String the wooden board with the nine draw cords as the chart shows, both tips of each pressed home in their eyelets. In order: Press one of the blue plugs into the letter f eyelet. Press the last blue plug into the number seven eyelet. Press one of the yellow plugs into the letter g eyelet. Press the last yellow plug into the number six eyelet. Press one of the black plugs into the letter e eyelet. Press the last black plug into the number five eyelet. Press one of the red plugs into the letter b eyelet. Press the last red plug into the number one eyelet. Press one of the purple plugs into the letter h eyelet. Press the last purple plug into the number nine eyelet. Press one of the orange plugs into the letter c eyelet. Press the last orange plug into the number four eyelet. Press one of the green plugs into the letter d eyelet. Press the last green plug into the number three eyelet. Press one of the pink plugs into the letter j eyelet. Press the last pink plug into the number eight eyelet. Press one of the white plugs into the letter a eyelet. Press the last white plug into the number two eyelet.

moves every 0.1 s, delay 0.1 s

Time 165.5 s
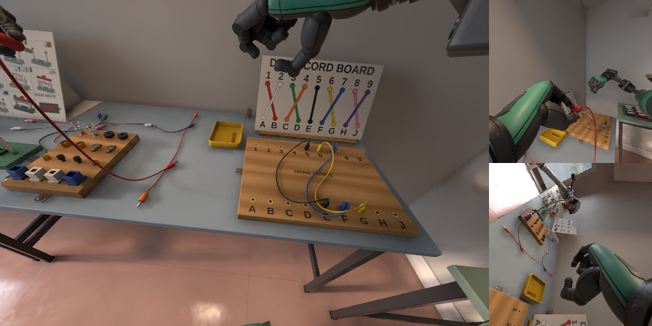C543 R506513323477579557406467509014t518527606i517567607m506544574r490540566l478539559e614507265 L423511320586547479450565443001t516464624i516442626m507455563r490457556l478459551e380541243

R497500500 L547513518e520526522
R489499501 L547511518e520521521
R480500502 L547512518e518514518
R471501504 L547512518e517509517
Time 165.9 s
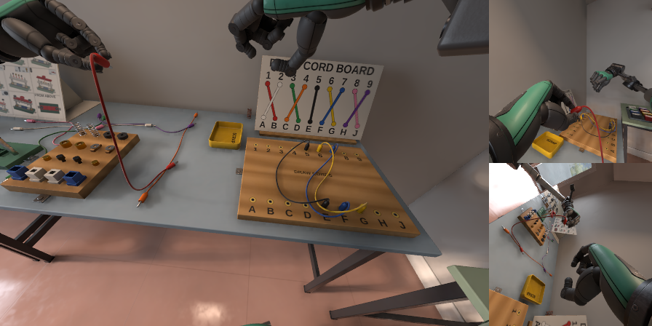C544 R503513323477579557406467509014t518527606i517567607m506544574r490540566l478539559e612505267 L444517327586547479450565443001t516464624i516442626m507455563r490457556l478459551e388551253

R467503507 L547512518e517507516
R472508512501500500500 L547513518e519506517
R480511516 L546512518e520505517
R489514519 L543510516e520503516
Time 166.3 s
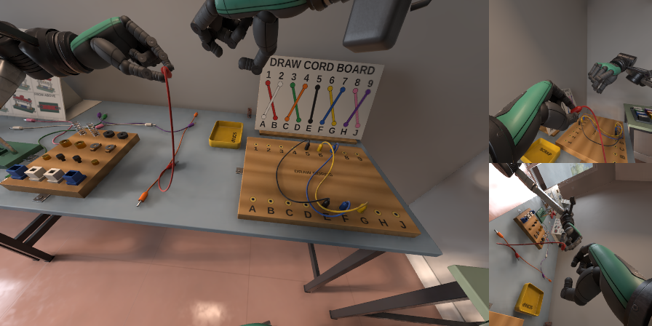C544 R491515327478579557406467509014t518527606i517567607m506544574r490540566l478539559e604497273 L465522335586547479450565443001t516464624i516442626m507455563r490457556l478459551e396554261

R495515520 L538509514e518502514
R498511516 L528507510e514501509
R498509511 L517505506
R499504506 L507501503
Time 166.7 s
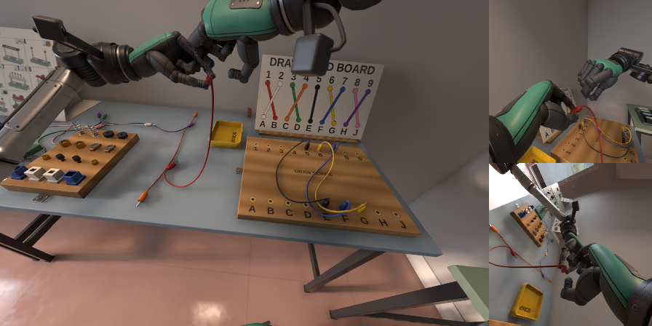C544 R487521335478579557406467509014t518527606i517567607m506544574r490540566l478539559e600497277 L481526341586547479450565443001t516464624i516442626m507455563r490457556l478459551e404555267

hold
R500499500
hold
hold
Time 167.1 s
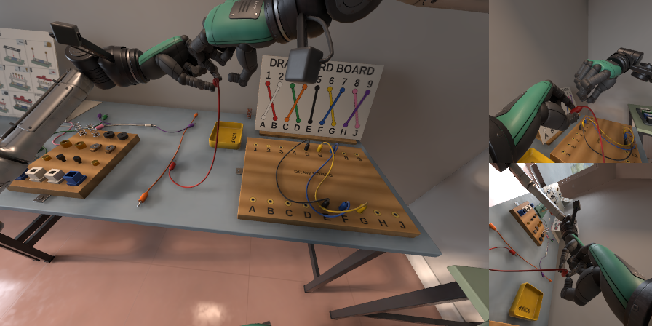C544 R487522337477579557406467509014t518527606i517567607m506544574r490540566l478539559e599498278 L483527342586547479450565443001t516464624i516442626m507455563r490457556l478459551e405555268

hold
hold
hold
hold
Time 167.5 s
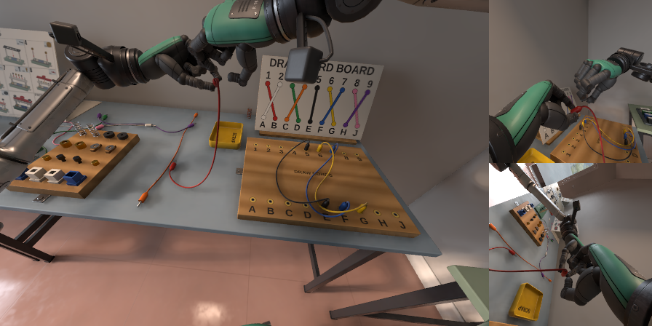C544 R487522336477579557406467509014t518527606i517567607m506544574r490540566l478539559e599498278 L482527342586547479450565443001t516464624i516442626m507455563r490457556l478459551e405555268

R501499499
hold
hold
hold
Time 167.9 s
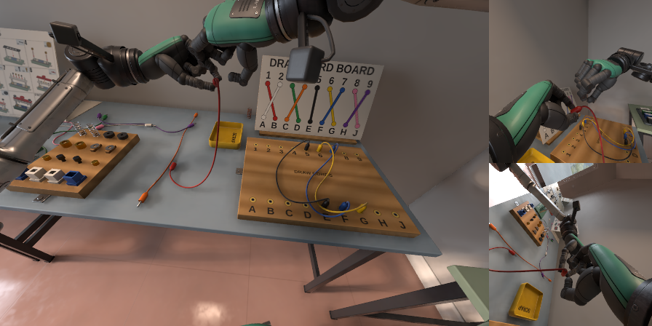C544 R487522336477579557406467509014t518527606i517567607m506544574r490540566l478539559e599498278 L482527342586547479450565443001t516464624i516442626m507455563r490457556l478459551e405555268

hold
R499500500
R498501501
R497503503500501501500
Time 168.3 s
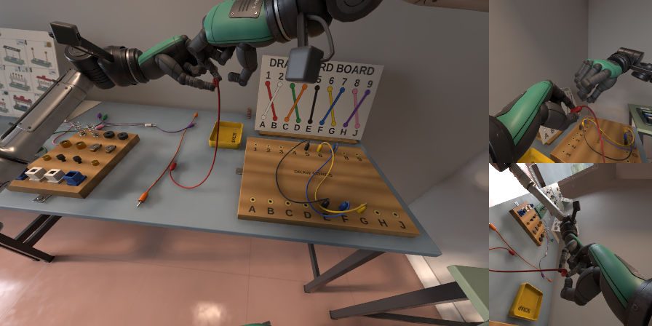C544 R487522336477579557406467509014t518527606i517567607m506544574r490540566l478539559e599498278 L482527342586547479450565443001t516464624i516442626m507455563r490457556l478459551e405555268

R496505505501502501500
R494507507501503501500
R494507507501503503500
R495506506501504505500
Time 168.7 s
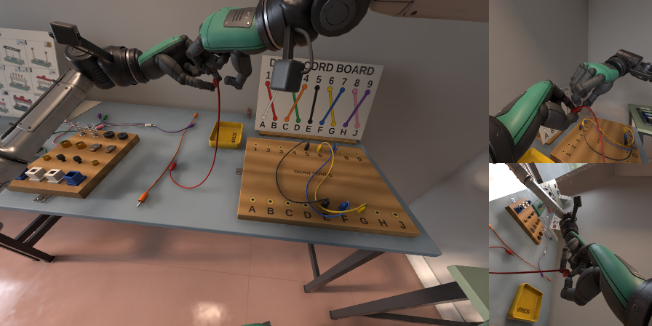C544 R485524339478578558407465511014t518527606i517567607m506544574r490540566l478539559e597497279 L482527342586547479450565443001t516464624i516442626m507455563r490457556l478459551e405555268

R497506505500505507500
R498505504499505508500
R499503503499505507500
R499501501500504505500
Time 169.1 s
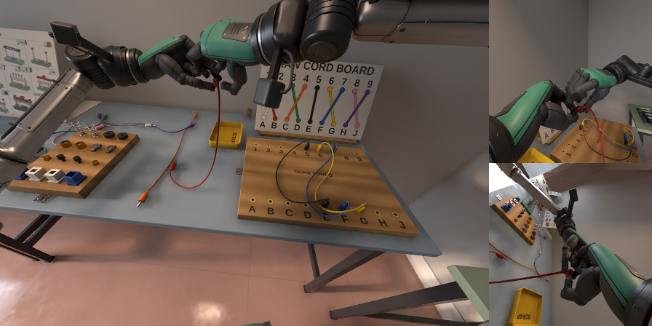C544 R483527341474576560412456518014t518527606i517567607m506544574r490540566l478539559e597498281 L482527342586547479450565443001t516464624i516442626m507455563r490457556l478459551e405555268

R499501500500502503500
R500500500
hold
hold
Rt500502500i500498500
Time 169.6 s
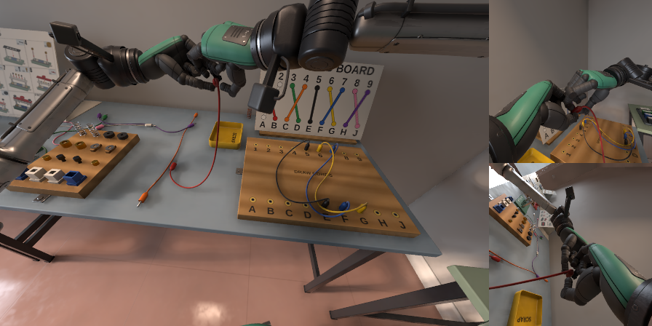C544 R483527342473575560414453520014t518527606i517567607m506544574r490540566l478539559e598500282 L482527342586547479450565443001t516464624i516442626m507455563r490457556l478459551e405555268

Rt500505500i501495500
hold
Ri501495500
Rt500502500i500495500
Rt500497500i500495500
